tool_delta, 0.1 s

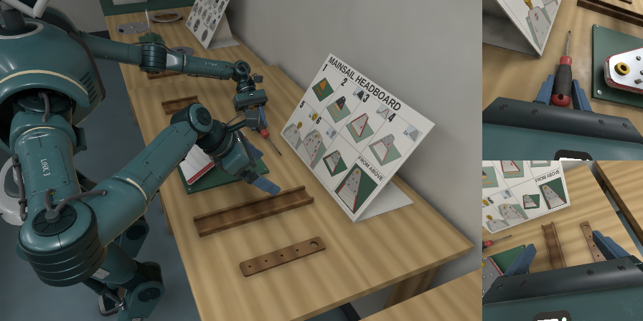R 50 511 591, 68 71 18, 25 0 -97, 110. L 59 685 1028, 31 61 -73, -92 0 -39, 33. Base. Camera 1541, 0 63 77, 100 0 0

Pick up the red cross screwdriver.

R500500500 L499500500500500500467 B500500500
